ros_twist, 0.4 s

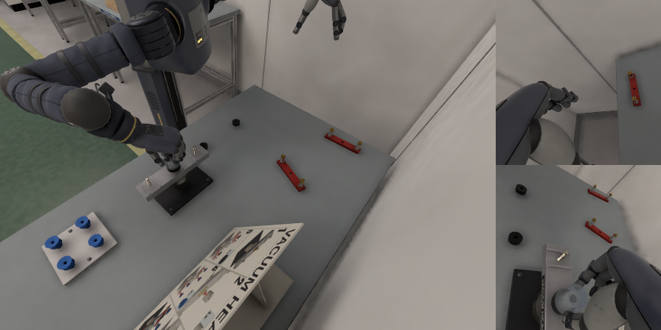R 221 -507 131, 0 0 -100, 83 55 0, 19, tips 14 22 125, 15 67 126, 7 45 70, -10 42 61, -21 40 56. L 523 -84 313, 0 0 -100, -100 0 0, 96, tips 15 12 123, 21 -106 124, 4 -106 125, -13 -107 122, -28 -104 102. Base. Camera 487 -830 587, -12 61 -78, 97 23 3

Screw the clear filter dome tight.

right_twist: {linear: {x: 0.000, y: 0.000, z: 0.000}, angular: {x: 0.00, y: 0.00, z: 0.00}}
right_gripper: {position: 0.022}
right_thumb: {thumb_x: -0.034, thumb_y: 0.002, thumb_z: -0.001}
right_index: {index_x: 0.030, index_y: 0.000, index_z: 0.000}
right_middle: {middle_x: 0.000, middle_y: 0.000, middle_z: 0.000}
right_ring: {ring_x: 0.000, ring_y: 0.000, ring_z: 0.000}
right_little: {little_x: 0.000, little_y: 0.000, little_z: 0.000}
left_twist: {linear: {x: 0.000, y: 0.000, z: 0.000}, angular: {x: 0.00, y: 0.00, z: 0.00}}
left_gripper: {position: 0.096}
left_thumb: {thumb_x: 0.000, thumb_y: 0.000, thumb_z: 0.000}
left_index: {index_x: 0.000, index_y: 0.000, index_z: 0.000}
left_middle: {middle_x: 0.000, middle_y: 0.000, middle_z: 0.000}
left_ring: {ring_x: 0.000, ring_y: 0.000, ring_z: 0.000}
left_little: {little_x: 0.000, little_y: 0.000, little_z: 0.000}
cmd_vel: {linear: {x: 0.000, y: 0.000}, angular: {z: 0.000}}
